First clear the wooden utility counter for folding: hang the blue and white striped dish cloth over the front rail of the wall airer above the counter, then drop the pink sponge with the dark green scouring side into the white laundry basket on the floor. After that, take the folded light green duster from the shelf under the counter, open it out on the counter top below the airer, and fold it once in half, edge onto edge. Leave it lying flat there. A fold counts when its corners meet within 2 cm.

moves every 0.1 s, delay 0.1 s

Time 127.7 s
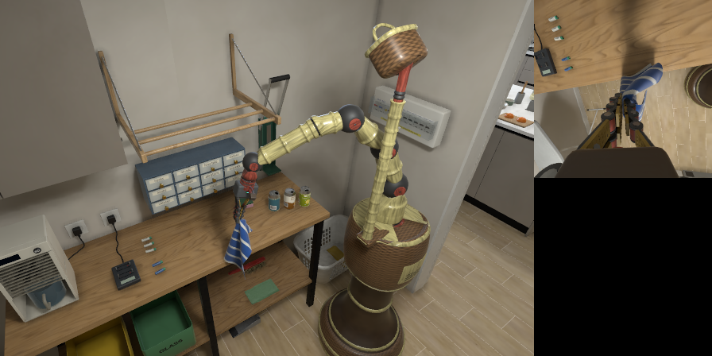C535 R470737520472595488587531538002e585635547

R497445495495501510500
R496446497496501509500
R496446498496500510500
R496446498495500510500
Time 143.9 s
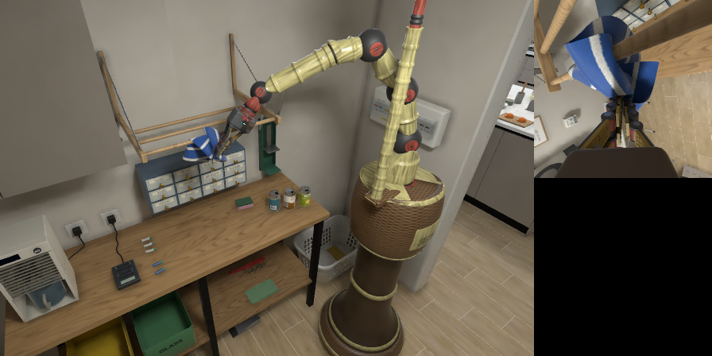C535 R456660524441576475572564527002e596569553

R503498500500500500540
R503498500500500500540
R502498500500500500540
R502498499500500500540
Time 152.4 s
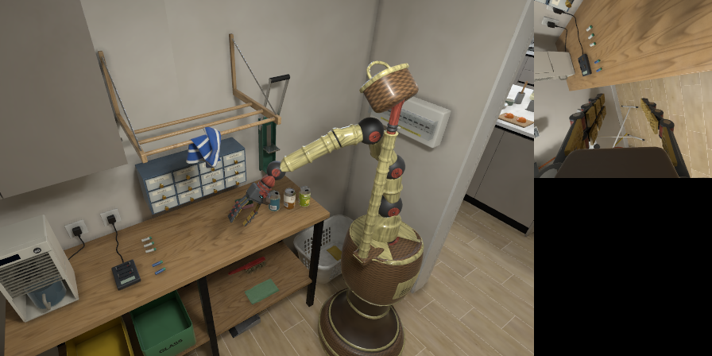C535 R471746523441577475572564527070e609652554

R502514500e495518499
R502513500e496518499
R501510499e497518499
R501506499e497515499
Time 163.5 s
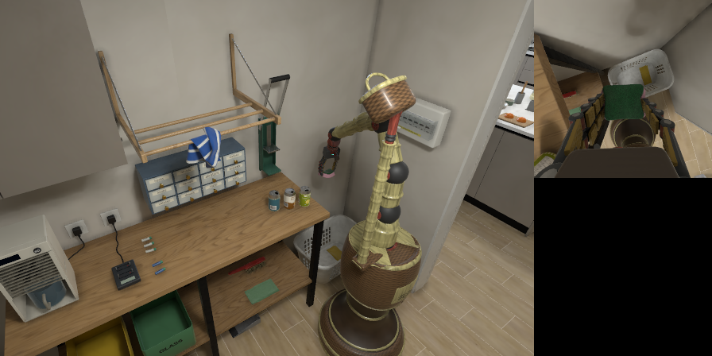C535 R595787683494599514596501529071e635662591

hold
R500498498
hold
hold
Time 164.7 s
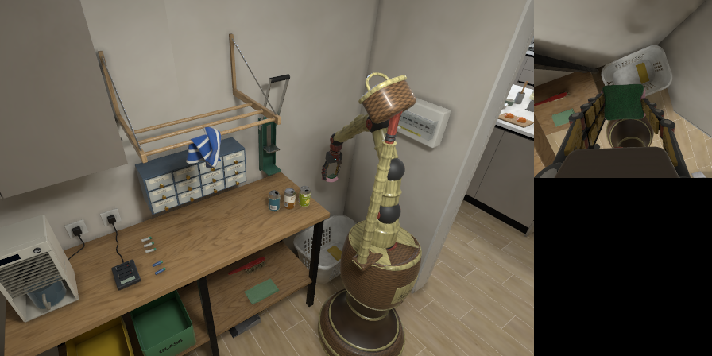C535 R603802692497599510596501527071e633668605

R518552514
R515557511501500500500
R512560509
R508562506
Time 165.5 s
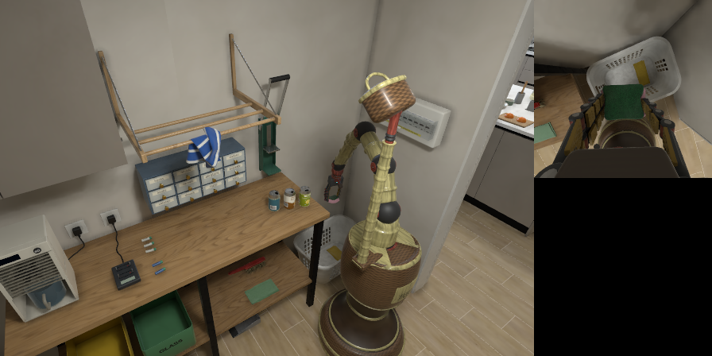C535 R612855700497600509596500527071e629696637

R502562500
R502563500
R502563500
R502563499501500500500
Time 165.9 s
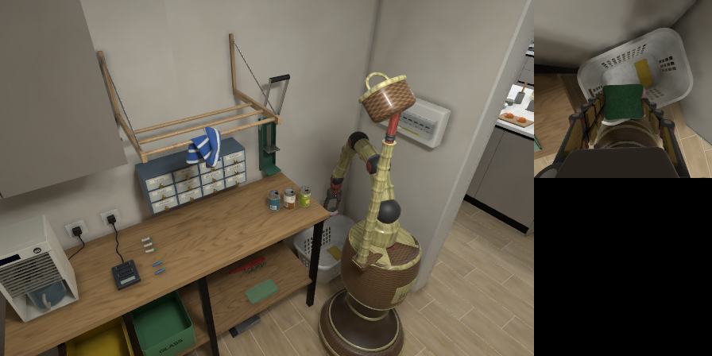C535 R613883701497600509596500527071e627717649

R502563499
R502562500
R503562500
R503563500
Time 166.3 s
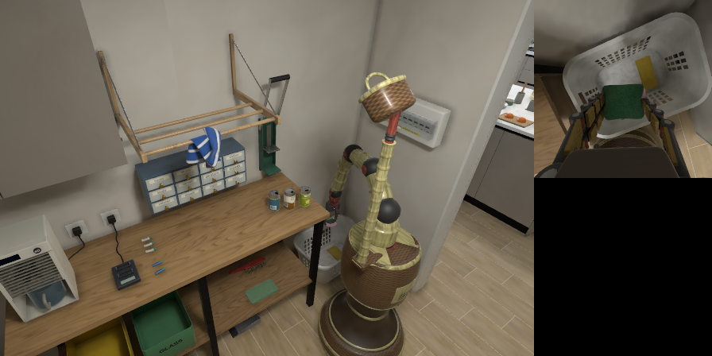C535 R614911702498600508596500527071e625742658

R502563500e497562516
R502562500
R502563499
R502561501
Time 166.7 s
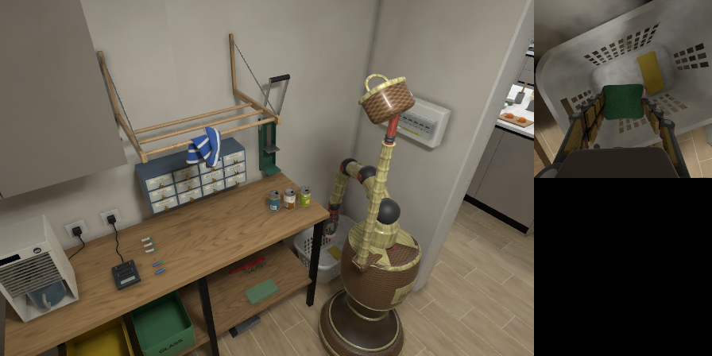C535 R615939702498600508596500527071e625768663

R502562500
R502558500
R502552500
R501539500
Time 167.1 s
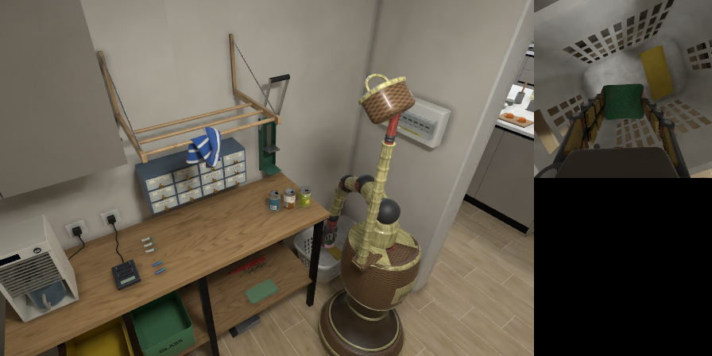C535 R616966702498600508596500527071e626796660

R500526500
R500511501
R500502500
hold
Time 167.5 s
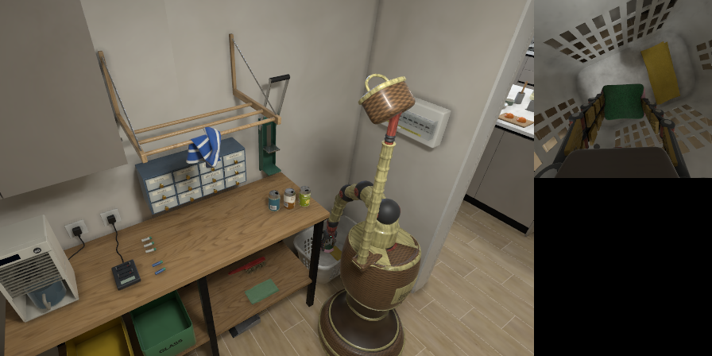C535 R617976703497600509596500527071e628811656

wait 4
R499498500
hold
hold
hold
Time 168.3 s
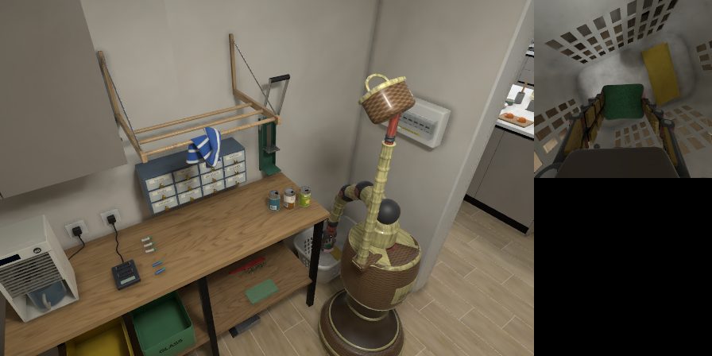C535 R616976703497600510596500527071e627811656

R500500499
R500505499e500511498
R500512499e500518498
R500519499e500525498
R500524499e500530497
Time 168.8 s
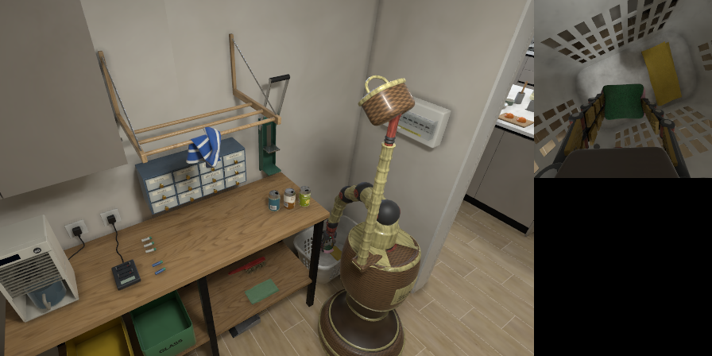C535 R616980703497600509596500527071e627815656

R500526499e500532497
R500523500e500529498
R500520501e500526499
R500519500e500525499
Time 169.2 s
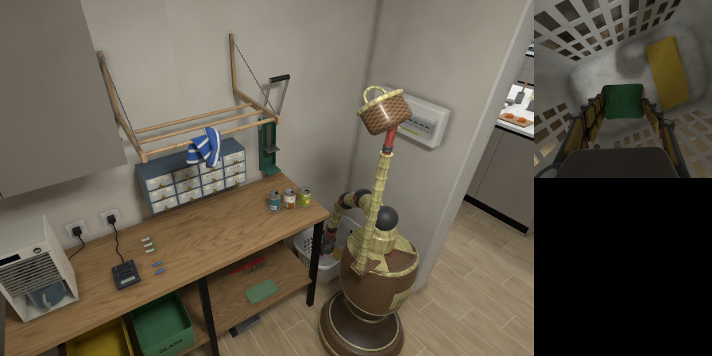C535 R616991703497600509596500527071e628827655

R500519499e500524499
R500518499e500523499
R500518499e500523499
R500515500e499520500
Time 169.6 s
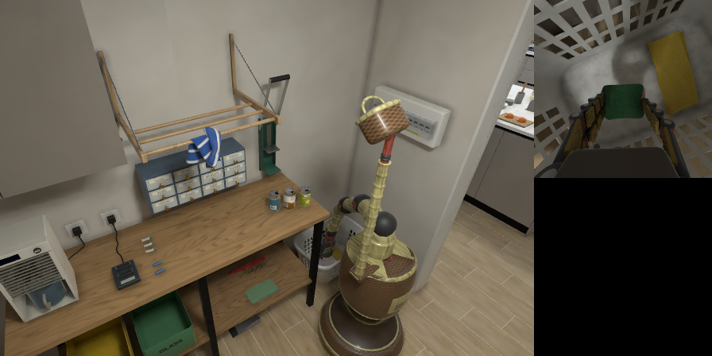C535 R616999703497600509596500527071e628836655

R500509500e499513502
hold
hold
hold
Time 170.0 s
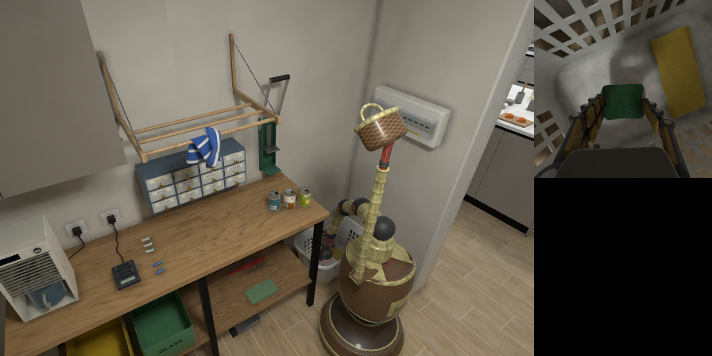C535 R616999703497600510596500527071e627840656

hold
hold
hold
R500498499500500500534
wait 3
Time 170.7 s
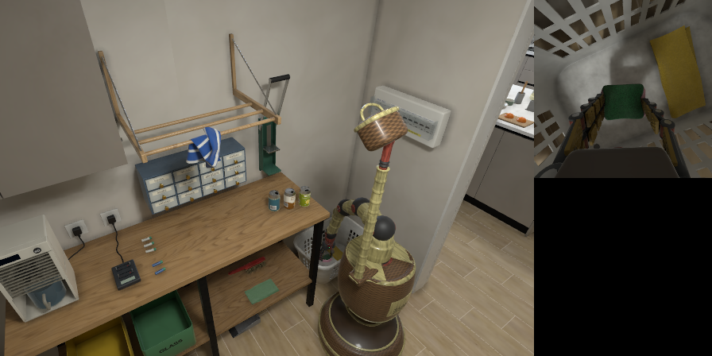C535 R616999703497600509596500527071e627840656

hold
hold
hold
hold
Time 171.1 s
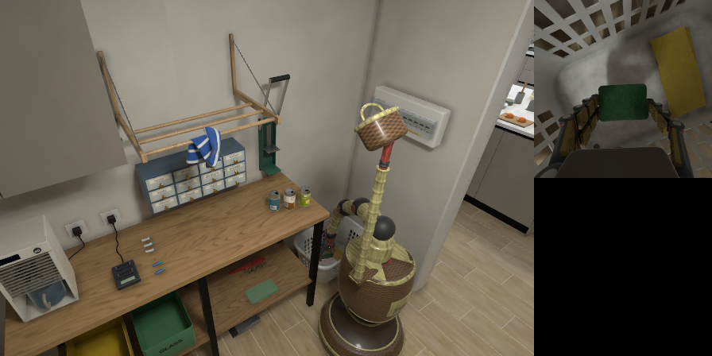C535 R616999703497600509596500527091e627840656

hold
hold
hold
hold
R500485500
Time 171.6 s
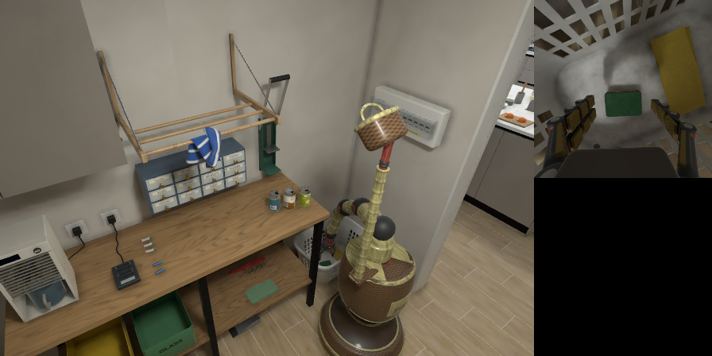C535 R616999703497600509596500527105e627840656

R500470499500499500500
R499453500
R499444498499499500500
R498436499499498500500
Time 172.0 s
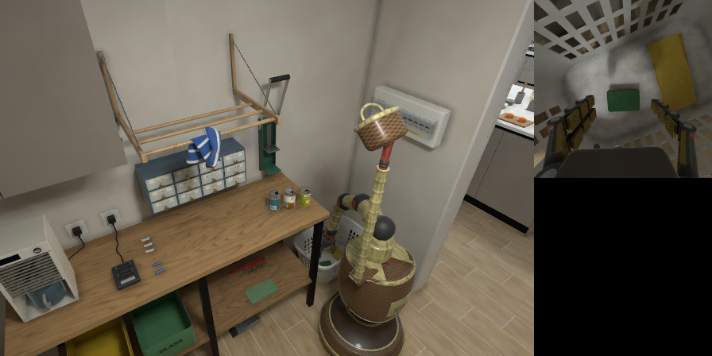C535 R616994702497599510596500527105e626827660

R499434498
R499433498498499499500
R499433498498498499500
R499434498
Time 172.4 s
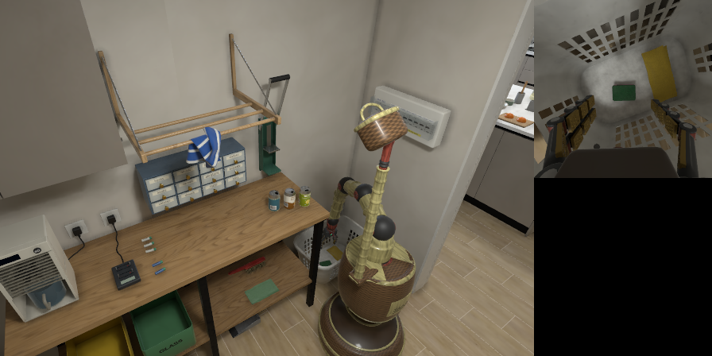C535 R616966702497599510596500529105e625798663

R499433499
R499433498498499500500
R499433498498498499500
R499433499498498499500
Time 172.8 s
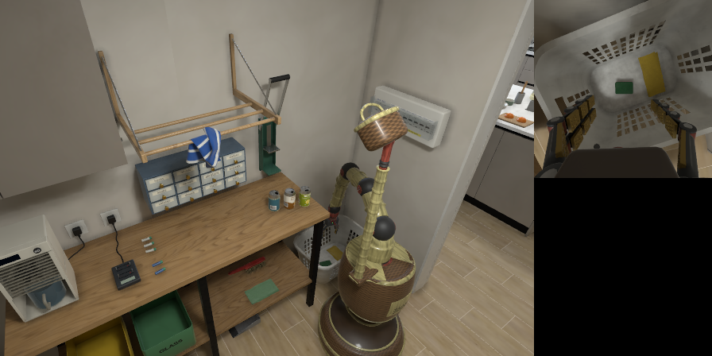C535 R615938701497600509595500531105e626771660

R499433499
R499433498499499500500
R499433498499498500500
R499433499498498499500
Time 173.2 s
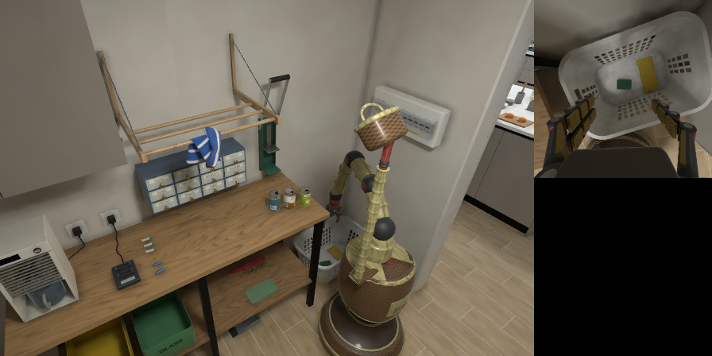C535 R615909700497600508594500534105e627746651

R499433499
R499433498498499499500
R499433498
R498432498499498500500
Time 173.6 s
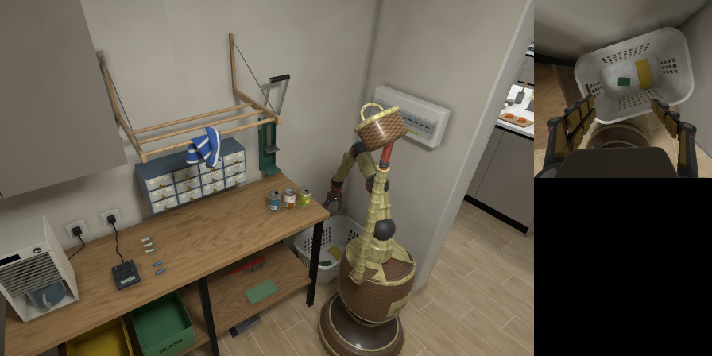C535 R614881699498600507593499536105e630725639

R498432497
R497433496498499499500
R495433494498498499500
R493434492
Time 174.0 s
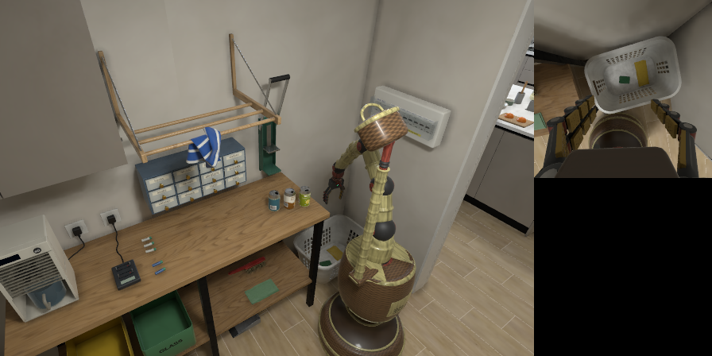C535 R613852698498600506593500538105e633708623

R491434489499499500500
R490434487499499500500
R489435486498498499500
R487436484
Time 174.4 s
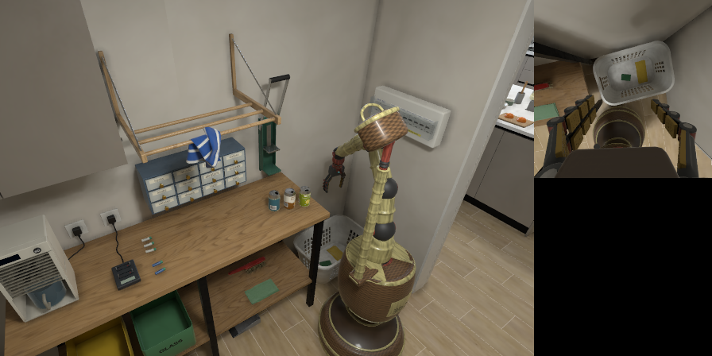C535 R610824693498600506592500540105e636696606

R485437483499499500500
R483437480499499500500
R482438478498498500500
R481441475
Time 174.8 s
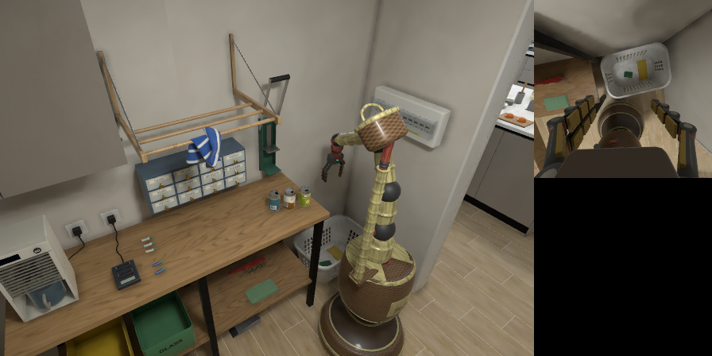C535 R604798685498600505591499542105e638689591

R479444471499499500500
R476448466499498499500
R474453461498498500460
R471461456498498500460
